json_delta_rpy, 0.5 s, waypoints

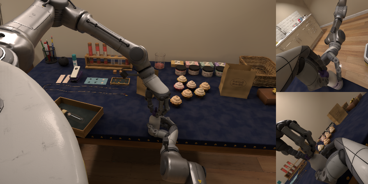R 567 211 56, 3 100 -9, 100 -3 0, 37, tips 14 23 134, 25 76 135, 7 77 135, -11 77 131. L 567 206 113, 1 -5 -100, -12 99 -5, 18, tips 15 -28 134, 26 -61 135, 7 -63 135, -11 -46 60. Camera 78 -228 631, 56 62 -55, 75 -66 2

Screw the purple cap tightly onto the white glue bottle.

{"right": {"position": {"x": -0.3, "y": -0.4, "z": 0.6}, "rotation": {"roll": 0.1, "pitch": -0.1, "yaw": 0.1}, "grip": 0.21, "thumb": {"thumb_x": 0.0, "thumb_y": 30.8, "thumb_z": -9.0}, "index": {"index_x": -1.4, "index_y": -17.4, "index_z": -4.2}, "middle": {"middle_x": -0.3, "middle_y": -9.3, "middle_z": -2.3}, "ring": {"ring_x": 0.5, "ring_y": -5.1, "ring_z": -1.0}}, "left": {"position": {"x": -2.0, "y": 0.4, "z": -1.0}, "rotation": {"roll": -0.3, "pitch": 0.3, "yaw": -21.8}, "grip": 0.03, "thumb": {"thumb_x": -8.0, "thumb_y": -25.0, "thumb_z": -8.0}, "index": {"index_x": -3.0, "index_y": 13.7, "index_z": -5.7}, "middle": {"middle_x": -0.8, "middle_y": 9.7, "middle_z": -4.4}, "ring": {"ring_x": 0.0, "ring_y": 0.9, "ring_z": 0.6}}}
